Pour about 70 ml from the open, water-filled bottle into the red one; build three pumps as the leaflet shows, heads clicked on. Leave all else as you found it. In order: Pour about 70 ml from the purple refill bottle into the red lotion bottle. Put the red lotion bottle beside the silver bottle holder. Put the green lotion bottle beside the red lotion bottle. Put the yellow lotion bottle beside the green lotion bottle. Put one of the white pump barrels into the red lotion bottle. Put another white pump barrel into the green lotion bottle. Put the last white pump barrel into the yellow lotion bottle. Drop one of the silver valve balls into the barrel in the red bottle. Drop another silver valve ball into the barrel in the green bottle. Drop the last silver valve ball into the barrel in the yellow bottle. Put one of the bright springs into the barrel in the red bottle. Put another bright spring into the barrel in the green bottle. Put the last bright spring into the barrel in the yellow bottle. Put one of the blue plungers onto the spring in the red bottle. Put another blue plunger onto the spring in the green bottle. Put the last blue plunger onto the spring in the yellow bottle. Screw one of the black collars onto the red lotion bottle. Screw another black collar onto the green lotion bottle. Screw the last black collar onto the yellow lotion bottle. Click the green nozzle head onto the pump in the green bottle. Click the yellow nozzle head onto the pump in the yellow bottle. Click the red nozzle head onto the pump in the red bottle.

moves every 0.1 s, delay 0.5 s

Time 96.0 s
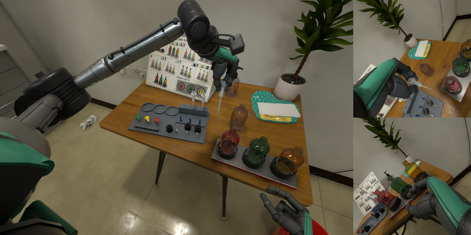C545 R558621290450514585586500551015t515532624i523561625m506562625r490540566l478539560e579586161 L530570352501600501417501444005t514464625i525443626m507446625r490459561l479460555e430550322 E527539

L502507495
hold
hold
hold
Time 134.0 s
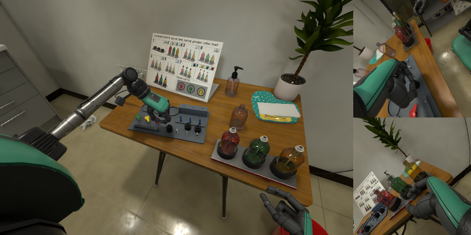C545 R558621290450514585586500551015t515532624i523561625m506562625r490540566l478539560e579586161 L477618361500600500404500528000t517463606i520448607m506456565r490458557l478459552e411575301 E527539

L548483481
L548483481
L548484480
L546484481
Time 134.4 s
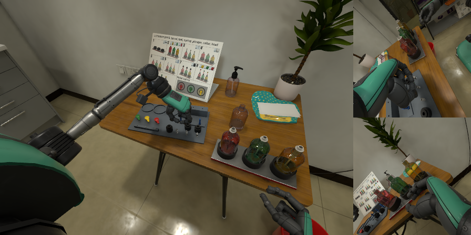C545 R558621290450514585586500551015t515532624i523561625m506562625r490540566l478539560e579586161 L497611353501600500404501528000t517463606i520448607m506456565r490458557l478459552e419578303 E527539

L544485482
L538487484
L530489487
L521495491
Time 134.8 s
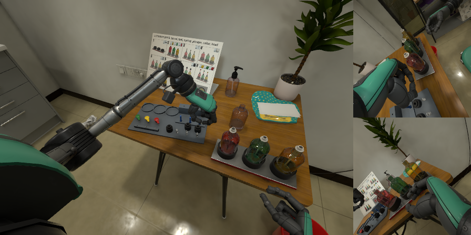C545 R558621290450514585586500551015t515532624i523561625m506562625r490540566l478539560e579586161 L519603344500600500404500528000t517463606i520448607m506456565r490458557l478459552e430579307 E527539

L513502495
L507505497
L503503499
hold
